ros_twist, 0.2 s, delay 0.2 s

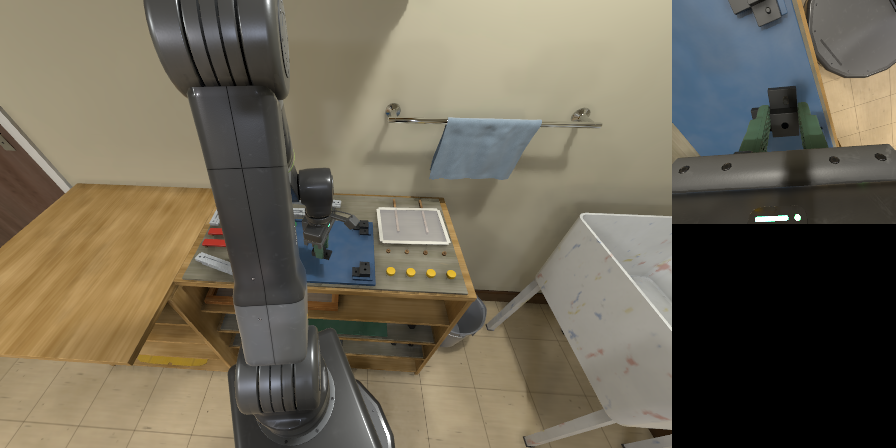R 362 -169 892, -1 -1 -100, -76 65 0, 29. Base. Camera -94 -30 1486, 65 -26 -72, -37 -93 0

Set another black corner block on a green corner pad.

twist: {linear: {x: 0.057, y: 0.181, z: -0.068}, angular: {x: -0.01, y: 0.00, z: 0.39}}
gripper: {position: 0.000}
cmd_vel: {linear: {x: 0.000, y: 0.000}, angular: {z: 0.00}}
